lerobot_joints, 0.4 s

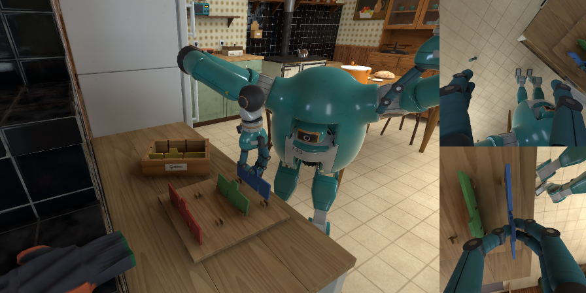R joints 139 70 -102 116 116 -73 -77, 437 -136 107, -10 7 -99, -81 58 12, 0, tips 0 -9 144, 12 8 145, -12 8 145. L joints 147 76 -75 94 -58 115 -31, 448 222 350, 0 0 -100, 0 -100 0, 126, tips 0 75 145, 12 -74 147, -12 -74 147. Torso joints 355. Camera 1078 41 512, -81 -38 -44, -42 91 0
{"right_j1.pos": 139.4, "right_j2.pos": 69.9, "right_j3.pos": -102.4, "right_j4.pos": 115.7, "right_j5.pos": 116.1, "right_j6.pos": -73.0, "right_j7.pos": -77.3, "right_grip.pos": 0, "right_thumb_x.pos": 0.0, "right_thumb_y.pos": -8.9, "right_thumb_z.pos": 143.6, "right_index_x.pos": 11.5, "right_index_y.pos": 8.0, "right_index_z.pos": 145.5, "right_middle_x.pos": -11.5, "right_middle_y.pos": 8.2, "right_middle_z.pos": 145.2, "left_j1.pos": 147.0, "left_j2.pos": 76.1, "left_j3.pos": -74.6, "left_j4.pos": 94.4, "left_j5.pos": -57.9, "left_j6.pos": 115.1, "left_j7.pos": -31.2, "left_grip.pos": 100, "left_thumb_x.pos": 0.0, "left_thumb_y.pos": 75.1, "left_thumb_z.pos": 145.4, "left_index_x.pos": 11.5, "left_index_y.pos": -74.1, "left_index_z.pos": 146.5, "left_middle_x.pos": -11.5, "left_middle_y.pos": -74.1, "left_middle_z.pos": 146.5, "t1.pos": 355.4}

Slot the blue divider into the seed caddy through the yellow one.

{"right_j1.pos": 145.5, "right_j2.pos": 70.8, "right_j3.pos": -98.8, "right_j4.pos": 111.6, "right_j5.pos": 123.2, "right_j6.pos": -81.5, "right_j7.pos": -79.1, "right_grip.pos": 0, "right_thumb_x.pos": 0.0, "right_thumb_y.pos": 12.6, "right_thumb_z.pos": 131.2, "right_index_x.pos": 11.5, "right_index_y.pos": -9.7, "right_index_z.pos": 136.9, "right_middle_x.pos": -11.5, "right_middle_y.pos": -9.5, "right_middle_z.pos": 136.6, "left_j1.pos": 147.0, "left_j2.pos": 76.1, "left_j3.pos": -74.7, "left_j4.pos": 94.4, "left_j5.pos": -58.0, "left_j6.pos": 115.0, "left_j7.pos": -31.2, "left_grip.pos": 100, "left_thumb_x.pos": 0.0, "left_thumb_y.pos": 75.1, "left_thumb_z.pos": 145.4, "left_index_x.pos": 11.5, "left_index_y.pos": -74.1, "left_index_z.pos": 146.5, "left_middle_x.pos": -11.5, "left_middle_y.pos": -74.1, "left_middle_z.pos": 146.5, "t1.pos": 355.8}
